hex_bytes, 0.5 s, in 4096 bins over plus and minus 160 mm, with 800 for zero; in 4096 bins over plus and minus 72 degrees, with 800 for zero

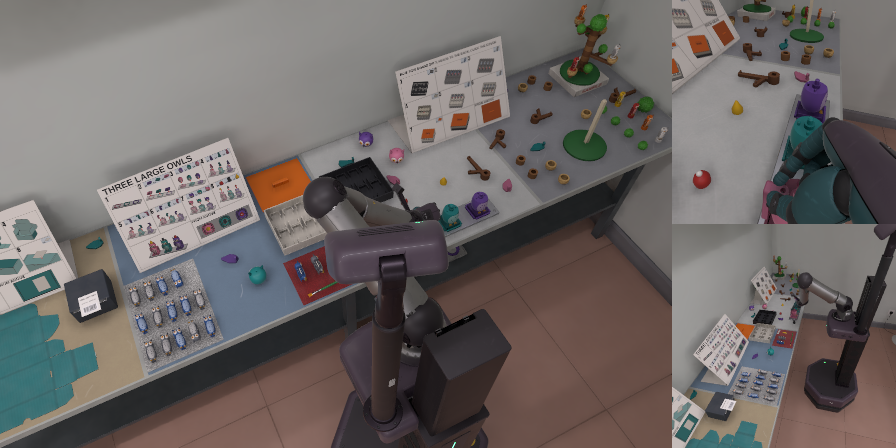R 195 1430 1056, -18 85 49, 93 -1 36, 0, tips 15 35 124, 16 55 125, 7 44 67, -10 41 60, -21 40 54. Base. Camera 1526, -4 81 58, 100 5 0

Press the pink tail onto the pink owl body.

7DF80D843800800800FFF800800800800800800800800800800800800800800800800800800
